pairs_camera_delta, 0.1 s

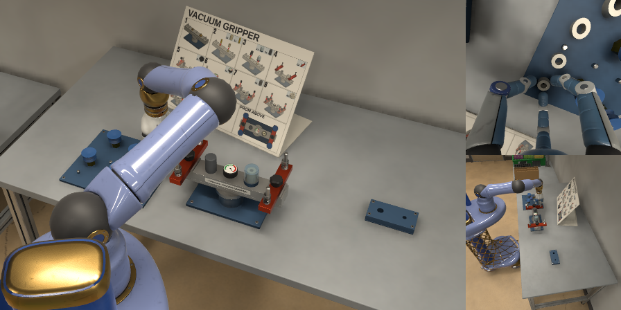R -194 -4 1638, 0 73 68, -91 -28 30, 27, tips 0 -22 147, 19 11 146, -19 10 147. Base. Camera 1145, 1 -73 -68

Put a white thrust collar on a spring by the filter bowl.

position x=+0 y=+1 z=+1 grip=+1 thumb thumb_x=+0 thumb_y=+0 thumb_z=+0 index index_x=+0 index_y=+0 index_z=+0 middle middle_x=+0 middle_y=+0 middle_z=+0
